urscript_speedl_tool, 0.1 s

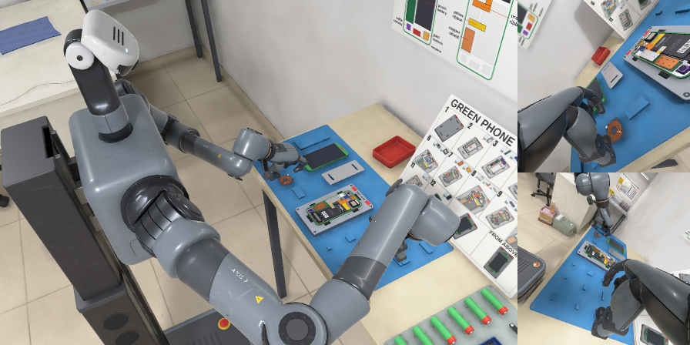R 204 870 644, -1 100 0, -27 -1 96, 23, tips 17 19 108, 26 74 109, 6 44 75, -13 40 66. L -20 949 989, -7 98 20, -88 4 -47, 24, tips 17 -18 108, 27 -75 110, 6 -44 75, -13 -40 67. Base. Camera 981, -7 69 72, 99 11 0

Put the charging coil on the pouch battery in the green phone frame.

speedl(in_tool([0.000, 0.000, 0.000, 0.00, 0.00, 0.00]), a=5) # right
rq_move(193) # right
set_thumb([0.000, 0.000, 0.000]) # right
set_index([0.000, 0.000, 0.000]) # right
set_middle([0.000, 0.000, 0.000]) # right
set_ring([0.000, 0.000, 0.000]) # right
speedl(in_tool([0.003, 0.013, 0.019, -0.03, -0.07, -0.35]), a=5) # left
rq_move(191) # left
set_thumb([0.000, 0.000, 0.000]) # left
set_index([0.000, 0.000, 0.000]) # left
set_middle([0.000, 0.000, 0.000]) # left
set_ring([0.000, 0.000, 0.000]) # left
set_base([0.000, 0.000, 0.00])
